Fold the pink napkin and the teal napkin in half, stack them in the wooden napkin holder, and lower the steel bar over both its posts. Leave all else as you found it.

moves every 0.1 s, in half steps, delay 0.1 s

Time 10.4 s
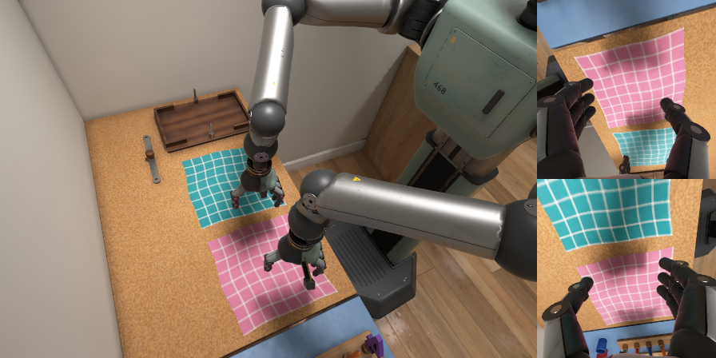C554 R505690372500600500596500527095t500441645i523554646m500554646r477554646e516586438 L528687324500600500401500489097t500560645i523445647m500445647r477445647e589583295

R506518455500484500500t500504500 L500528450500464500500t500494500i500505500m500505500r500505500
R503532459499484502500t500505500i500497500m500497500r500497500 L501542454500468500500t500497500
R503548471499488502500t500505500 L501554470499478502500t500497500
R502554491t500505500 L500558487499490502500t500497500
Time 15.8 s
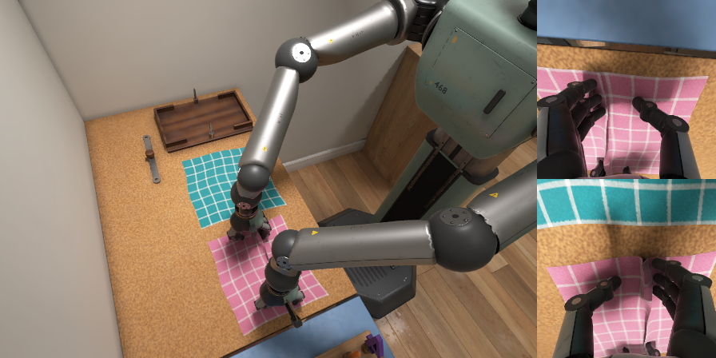C554 R499720360502600501592498540045t500483644i523543647m500546646r477546646e524607416 L520720312502600501408502460044t500517644i523451646m500456647r477461647e582608307

R515504504 L513506506t500497501
R517498504t500503501 L515500510
R519496503t500504500i500501500 L515496513t500496500m500499500
Rt500505500 Lt500494499
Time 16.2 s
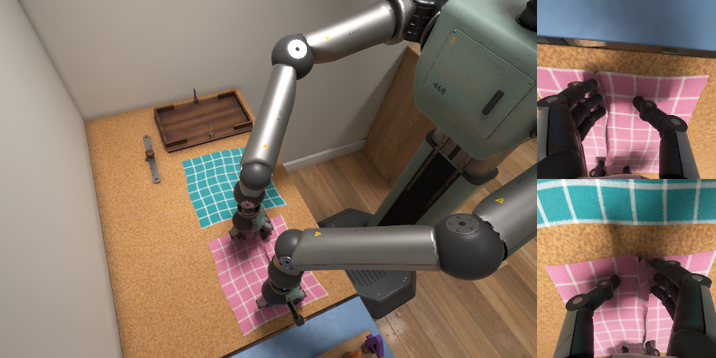C554 R501719361501600501592499540046t500483645i523542646m500547646r477545646e523606418 L521720313501600500408501460043t500518645i523451646m500457647r477462646e584607304

Rt500506500 Lt500494499
Rt500505500 Lt500495500
Rt500505500 Lt500496500
Rt500506500 Lt500496500
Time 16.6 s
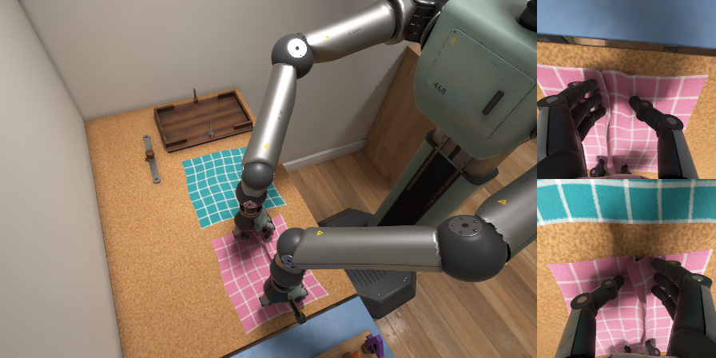C554 R502719361501600501592499540041t500488645i523543646m500547646r477545646e523606418 L522720313501600501408501460038t500512645i523451646m500456646r477462646e584607303

Lt500495500
Rt500506500
Rt500506499 Lt500495500
Rt500502499i500499500m500498500r500499500 Lt500495500
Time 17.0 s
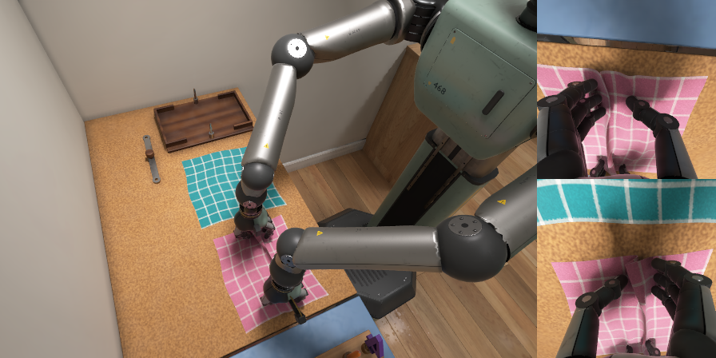C554 R502719361501600501592498540035t500494645i523543646m500547646r477545646e523606418 L522720313501600501408501460033t500508645i523451646m500456646r477462646e584606303

Rt500505497i500496500m500495500r500496500 Lt500495500
Rt500508496i500493500m500493500r500493500 Lt500499499i500502500m500502500r500501500
Rt500509495i500493500m500493500r500493500 Lt500496497i500505500m500505500r500504500
Ri500494500m500495500r500494500 Lt500492496i500508501m500507500r500507500
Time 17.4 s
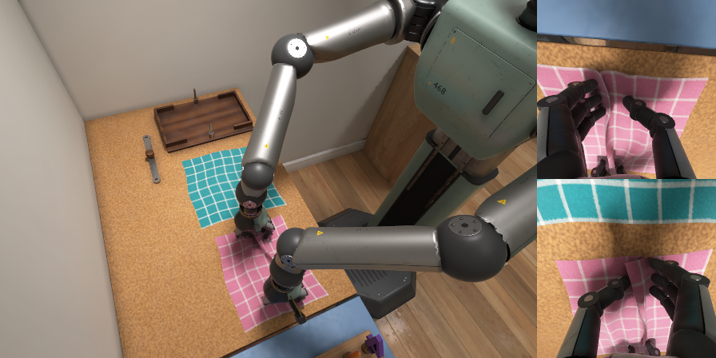C554 R502719361501600501592498540025t500500643i523539646m500542646r477541646e523606418 L522720313501600501408501460029t500503644i523452646m500457646r477462646e584606303

Rt500506498i500496500m500496500r500495500 Lt500491496m500506500
Ri500496500m500496500 Li500505500m500505500r500505499
Rt500504500r500497500 Lt500494498i500504500m500504500r500505500
Ri500497500m500497500r500497500 Li500504499m500504499r500504499
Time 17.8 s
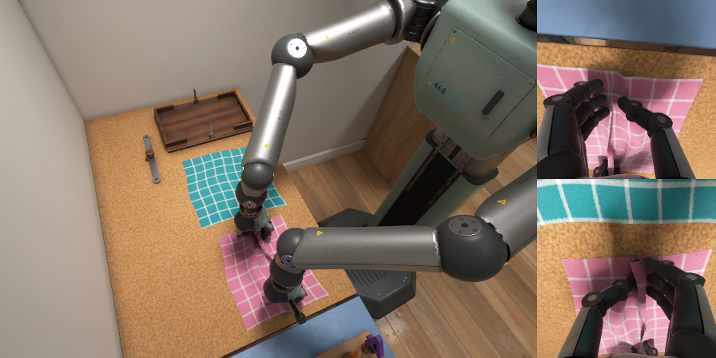C554 R502719361501600501592498540014t500506640i523534647m500538646r477536646e523606418 L522720313501600501408501460016t500496641i523459647m500463647r477468646e584607303

Ri500497500m500497500r500497500 Lt500496499m500504499
Ri500496499m500497499r500497499 Li500504500r500503500
Rr500497499 Li500503500m500503500r500503500
Rm500498500 Li500503500
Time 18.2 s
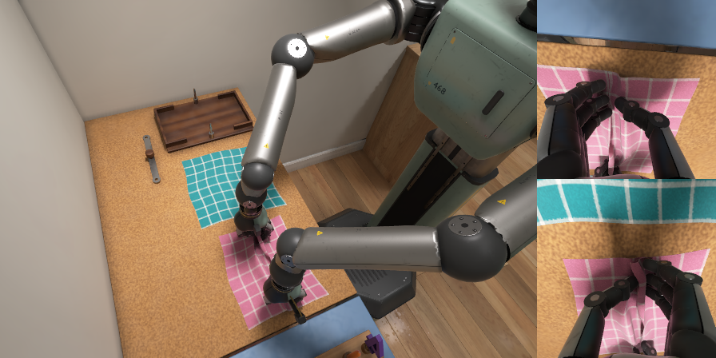C554 R502719361501600501592498540008t500508640i523531646m500534646r477532646e523606418 L522720313501600501408501460007t500492640i523463646m500468646r477472646e584606303

Rr500498500 Lm500502500r500502500
Ri500499500 Li500502500m500502500r500502500
Rm500499500
hold
Ri500499500m500499500 Li500501500m500501500r500501500
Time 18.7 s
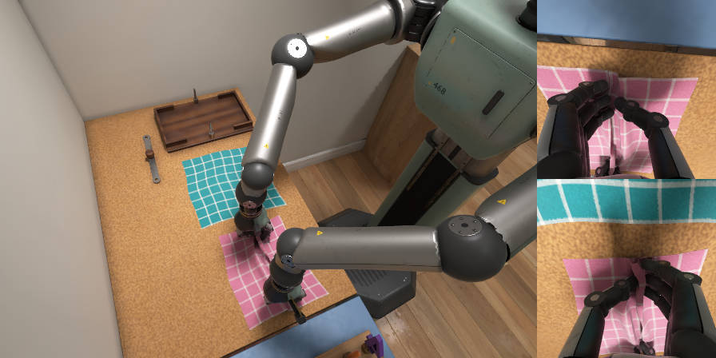C554 R502719361501600501592498540007t500508640i523529646m500533646r477530646e523606418 L522720313501600501408501460004t500491640i523466646m500470646r477475646e584607303

hold
Li500501500
Rm500499500 Lm500501500
hold
hold
Lr500501500
hold
hold
hold
Li500501500
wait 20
R502476501 L503476500
R502454501 L503454500
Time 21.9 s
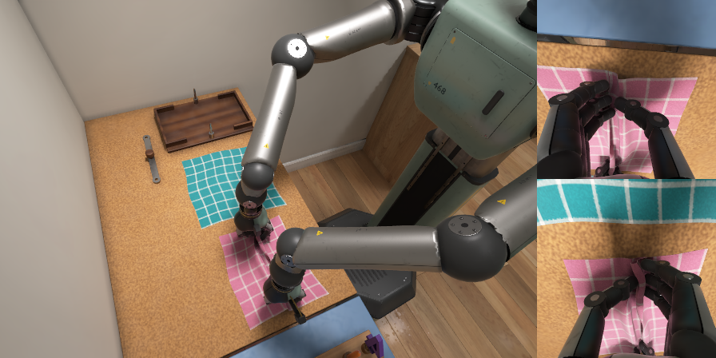C554 R502719361501600501592498540007t500508640i523528646m500533646r477530646e523606418 L522719313501600501408501460003t500492640i523467646m500471646r477477646e584607303

R502444501m500499500 L502444501
R505450504e495468503 L503450503
R502500501e504508493 L502500501t500510505i500501500m500500501r500499501
Re507522488 Li500504500m500503501r500503501
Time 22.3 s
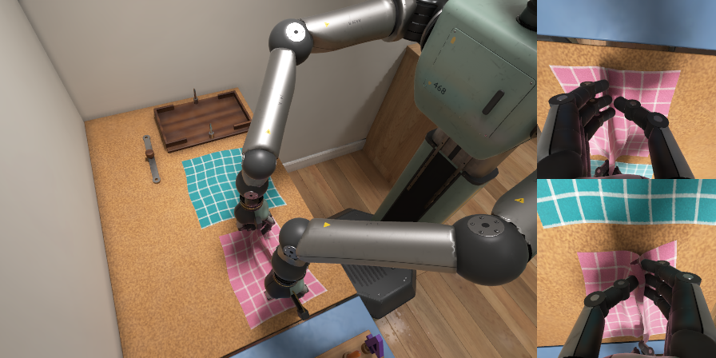C554 R502709361501600500592499540006t500508640i523528646m500532646r477530646e521599421 L522709313500600500408500460002t500491640i523467646m500471646r477477646e585600300

Lt500513505i500505500m500504501
Rr500499500 Lm500505500r500504500
Lt500506501i500505500m500505500r500505500
Li500505500m500505500r500505500
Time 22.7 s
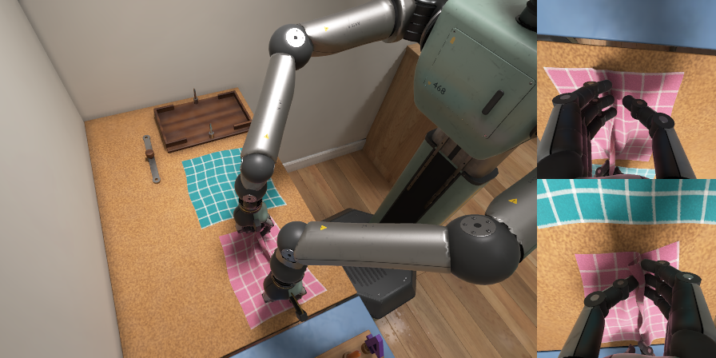C554 R501712361501600501592498540006t500508640i523528646m500532646r477530646e522601420 L522713313501600501408501460011t500504645i523472646m500475647r477480646e585602301

Lm500505500r500505500
R503490503 L503490500i500504500m500505500r500505500
R504474501 L503476500i500504500m500505500r500505500
R504470501499500502500 L503472500499500502500i500504500m500505500r500505500
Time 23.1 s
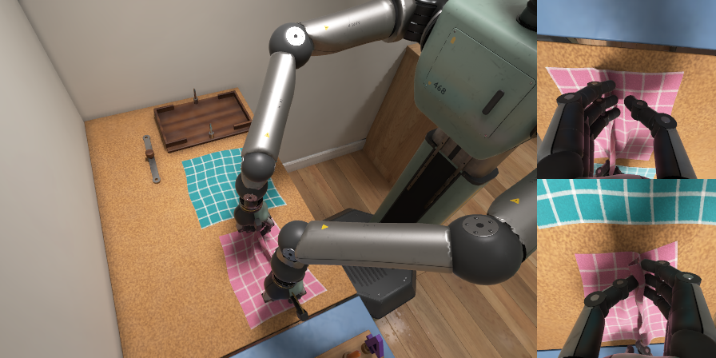C554 R502711361501600501592498540006t500508640i523528646m500532646r477529646e521601420 L522712313501600501408501460007t500506645i523477646m500481647r477485647e585601301

L503484503i500504500m500505500r500505500
L503494503i500504500m500505500r500505500
Li500504500m500505500r500505500
R502498501 Li500504500m500505500r500505500
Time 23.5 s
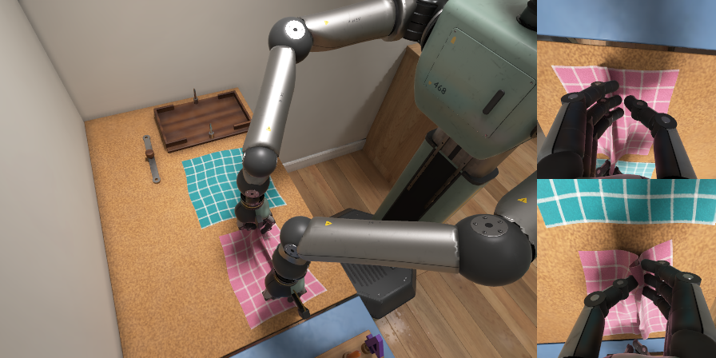C554 R502708361501600500592499540006t500508640i523528646m500532646r477529646e521598422 L522709313500600500408500460002t500506645i523481646m500486647r477491647e585599299

Li500504500m500505500r500504500
Li500504500m500505500r500503500
Li500504500m500506500
R503500503 L506500502t500506500i500504500m500499499r500494500
R503502503499500502500 L509500505499500502500t500508500i500501500m500496499r500492500
